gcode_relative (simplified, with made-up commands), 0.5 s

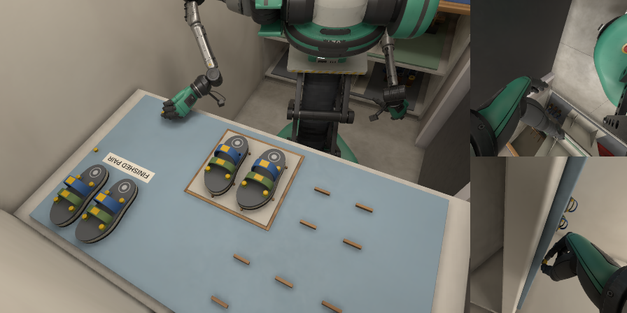R 311 -560 867, -2 -93 -36, 100 -2 0, 2, tips 16 34 124, 16 57 126, 7 44 67, -10 41 60, -22 40 54. L 12 275 653, -77 -19 -61, -25 -78 57, 96, tips 15 12 123, 21 -106 124, 4 -106 125, -13 -107 122, -28 -104 102. Base. Camera 969 -100 1596, -55 -19 -81, -18 98 -10

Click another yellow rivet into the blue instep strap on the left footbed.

T1 G91 G1 X0.4 Y0.0 Z-3.1 A-0.5 B0.0 C0.0 S0.0
T1 M100 (thumb) -0.8 0.3 0.0
T1 M100 (index) 0.1 1.5 0.9
T1 M100 (middle) 0.0 0.0 1.2
T1 M100 (ring) 0.1 -0.3 1.0
T1 M100 (little) 0.8 0.0 0.9
